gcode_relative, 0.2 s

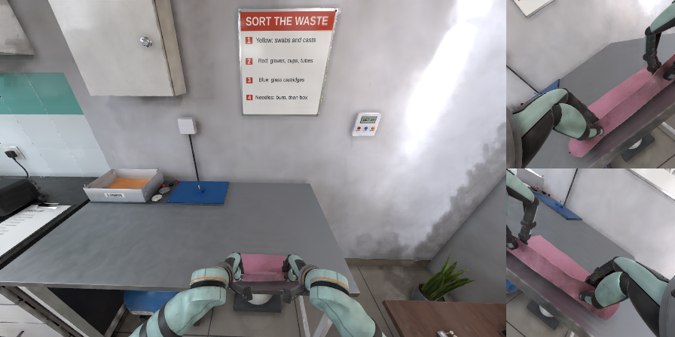R 409 -95 39, 12 26 -96, 99 2 13, 3, tips 13 31 104, 18 46 105, 3 47 105. L 411 49 39, 12 -25 -96, -99 1 -13, 2, tips 12 -26 106, 15 -40 105, 4 -42 106. Base. Head 1 27. Camera 107 2 599, 87 2 -50, 2 -100 0

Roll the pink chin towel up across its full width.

T1 G91 G1 X7.8 Y0.1 Z2.8 A-0.3 B6.1 C-0.2 S0.0
T2 G91 G1 X7.5 Y0.2 Z2.2 A0.0 B6.1 C0.4 S0.0
